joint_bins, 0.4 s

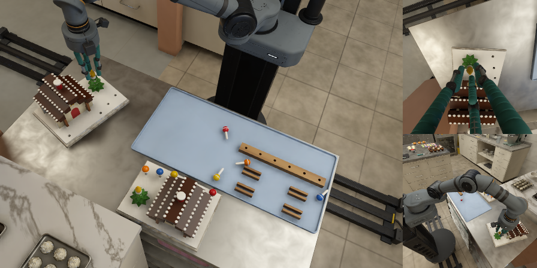R joints 12 44 53 60 -22 79 -107, 481 -430 102, 0 0 -100, -48 88 0, 29. Torso joints 755. Base. Camera 1061 177 1008, -50 -16 -85, -43 90 8

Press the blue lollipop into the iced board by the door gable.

130 126 125 127 126 133 127 57 128 128 128 128
